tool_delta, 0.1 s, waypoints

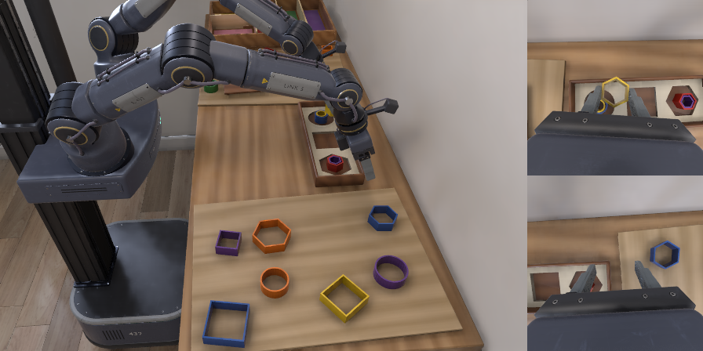R 233 663 770, 35 93 4, 10 0 -99, 71. L 190 662 1028, 50 87 -2, -5 0 -100, 47. Base. Camera 750, -1 67 74, 100 1 0

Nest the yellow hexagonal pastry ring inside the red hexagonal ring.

R503544502501500498500 L497556501493500513495 B500501500
